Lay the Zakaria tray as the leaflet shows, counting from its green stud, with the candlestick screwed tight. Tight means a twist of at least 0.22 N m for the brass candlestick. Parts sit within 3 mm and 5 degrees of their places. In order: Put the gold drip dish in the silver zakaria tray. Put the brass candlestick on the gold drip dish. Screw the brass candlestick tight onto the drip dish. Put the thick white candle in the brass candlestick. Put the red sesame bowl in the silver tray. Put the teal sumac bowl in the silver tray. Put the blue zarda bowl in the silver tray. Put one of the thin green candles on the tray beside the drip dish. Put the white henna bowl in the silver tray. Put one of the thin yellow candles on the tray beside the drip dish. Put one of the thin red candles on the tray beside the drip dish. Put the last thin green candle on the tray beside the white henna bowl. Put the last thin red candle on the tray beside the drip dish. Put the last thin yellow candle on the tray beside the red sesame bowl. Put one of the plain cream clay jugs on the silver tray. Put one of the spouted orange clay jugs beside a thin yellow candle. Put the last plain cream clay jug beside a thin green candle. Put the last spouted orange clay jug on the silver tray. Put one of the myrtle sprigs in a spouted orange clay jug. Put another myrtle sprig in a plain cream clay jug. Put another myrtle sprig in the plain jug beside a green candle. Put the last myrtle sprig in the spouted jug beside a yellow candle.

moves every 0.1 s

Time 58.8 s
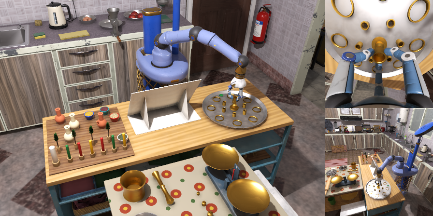C536 R614774649500600500473500596029t500479646i520511646m479512646e551688696

hold
R499498500500510500500
R499498500500520500500
R499498500500531500500
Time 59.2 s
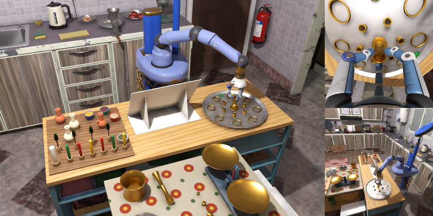C536 R614774649500600500493500600029t500480646i520511646m479512646e551688696

R499498500500540500500e506498508
R499498500500547500500
R499498500500550500500
R499499500500551500500
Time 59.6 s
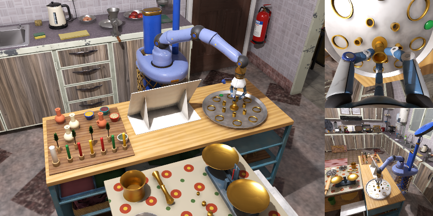C536 R613774649500600501560500580029t500480646i520511647m479513646e554688699

R500499500499552500500
R500498499499553500500
R500498499500552500500
R500499499500553500500t500511495i482493491
